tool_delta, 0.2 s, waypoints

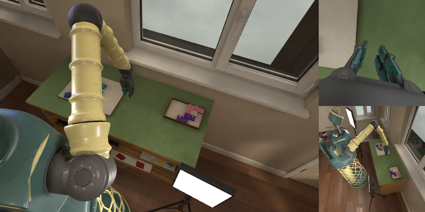R -149 1094 862, 0 100 0, 89 0 -45, 31. Base. Camera 1200, 5 82 57, 100 -6 0

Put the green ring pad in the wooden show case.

R464402500501500500500 B500500500
